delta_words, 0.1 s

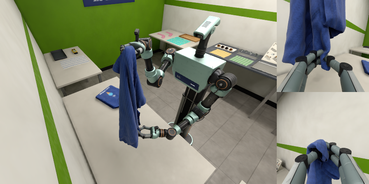R -51 225 496, -36 -20 -91, -93 0 37, 0, tips 0 -4 146, 12 7 147, -12 6 147. L -2 816 489, -99 -10 3, 3 -1 100, 0, tips 0 7 147, 12 -6 148, -12 -6 148. Base. Camera 1895, 0 67 75, 100 0 0

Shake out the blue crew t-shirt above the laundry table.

R left 9 up 1 away 13 tipaway 0t500532478i500474486m500475486 L right 7 up 5 near 11 tipaway 0t500467479i500526485m500526485 B500500500
